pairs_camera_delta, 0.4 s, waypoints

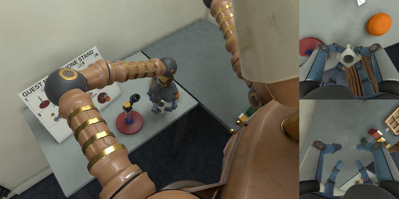R 669 -210 1039, 0 60 80, -86 41 -31, 70, tips 0 -45 179, 45 0 179, 0 45 179, -45 0 179. L 60 30 1092, -4 57 82, 55 -67 49, 50, tips 0 34 178, 37 0 178, 0 -36 178, -33 0 178. Camera 973, 0 -60 -80

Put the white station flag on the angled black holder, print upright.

R: position x=+0 y=+0 z=+0 grip=+1 thumb thumb_x=+0 thumb_y=+0 thumb_z=+0 index index_x=+0 index_y=+0 index_z=+0 middle middle_x=+0 middle_y=+0 middle_z=+0 ring ring_x=+0 ring_y=+0 ring_z=+0 | L: position x=-5 y=-38 z=-59 rotation rx=+8.5 ry=-17.7 rz=-15.9 grip=-15 thumb thumb_x=+0 thumb_y=-14 thumb_z=-6 index index_x=-19 index_y=+0 index_z=-8 middle middle_x=+0 middle_y=+20 middle_z=-9 ring ring_x=+21 ring_y=+0 ring_z=-9
